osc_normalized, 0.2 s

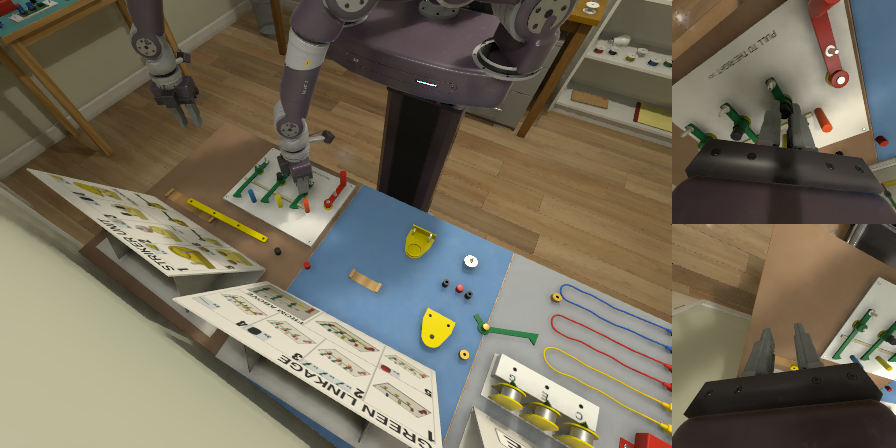R 358 -495 141, 0 1 -100, -52 85 0, 30. L 333 -152 50, 0 0 -100, 63 77 0, 15. Base. Camera 742 232 727, -44 -30 -85, -53 85 -3

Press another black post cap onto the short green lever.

[0.000, 0.000, 0.000, 0.000, 0.000, 0.000, 0.36, 0.000, 0.003, -0.017, 0.000, 0.000, 0.000, 1.00, 0.000, 0.000, 0.000]
